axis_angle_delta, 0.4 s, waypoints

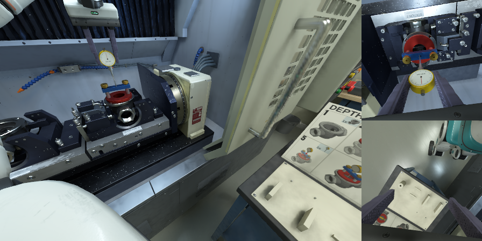R 311 -284 1266, 0 0 -100, 0 100 0, 128. L 444 573 1295, 15 32 -94, -90 44 1, 55. Base. Camera 144 46 1387, 68 42 -60, 52 -85 0

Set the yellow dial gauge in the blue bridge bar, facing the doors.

right position: 0.0 0.0 0.0
left position: 0.0 0.0 -3.3; rotation: -0.90 0.43 -0.05 0.2; gripper: 4.5
base: 0.0 0.0 0.0
